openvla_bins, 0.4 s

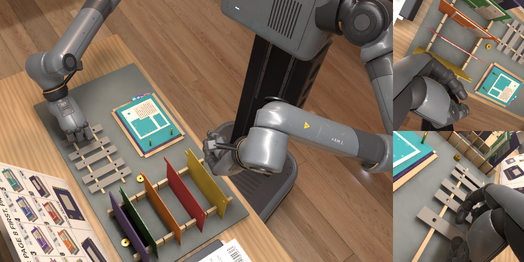R -326 10 1252, -6 55 83, 57 70 -43, 9, tips 18 28 107, 25 64 109, 6 44 75, -13 40 67. L 32 21 995, -32 -55 77, 11 -83 -54, 5, tips 17 -36 124, 24 -58 124, 6 -58 124, -14 -58 121. Camera 1091, 6 -56 -83

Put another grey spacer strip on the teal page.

128 132 133 128 128 128 14 128 130 127 128 124 126 128 128 127 128 128 128 128 128 128 128 128 128 14 128 128 128 128 128 128 128 128 128 128 128 128
